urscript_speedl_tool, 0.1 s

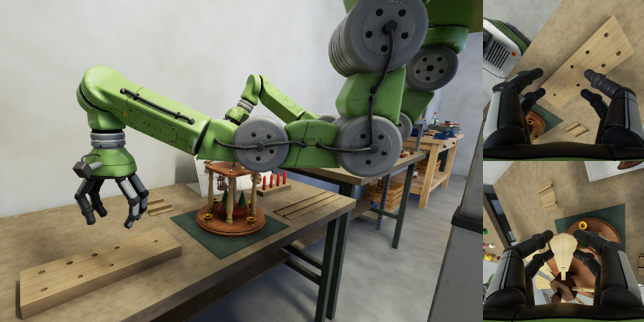R -63 144 895, -47 87 -17, 77 50 41, 30, tips 19 -23 146, 18 23 146, -18 24 146, -18 -24 146. L -257 240 472, 1 100 0, -100 1 9, 63, tips 19 39 146, 18 -39 147, -18 -39 147, -18 38 146. Base. Camera 1160, 1 22 97, 100 -5 0

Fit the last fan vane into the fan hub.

speedl(in_tool([-0.022, -0.001, -0.001, 0.00, 0.00, 0.00]), a=5) # right
rq_move(225) # right
set_thumb([0.000, 0.000, 0.000]) # right
set_index([0.000, 0.000, 0.000]) # right
set_middle([0.000, 0.000, 0.000]) # right
set_ring([0.000, 0.000, 0.000]) # right
speedl(in_tool([0.000, 0.000, 0.000, 0.00, 0.00, 0.00]), a=5) # left
rq_move(129) # left
set_thumb([0.000, 0.000, 0.000]) # left
set_index([0.000, 0.000, 0.000]) # left
set_middle([0.000, 0.000, 0.000]) # left
set_ring([0.000, 0.000, 0.000]) # left
set_base([0.000, 0.000, 0.00])
